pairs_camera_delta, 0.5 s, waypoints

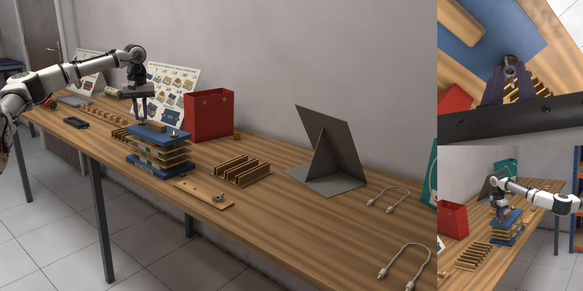R -287 -109 1327, 2 93 37, -97 10 -21, 19. Base. Camera 550, -1 -93 -37

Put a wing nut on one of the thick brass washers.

position x=+0 y=+3 z=+2 grip=-19
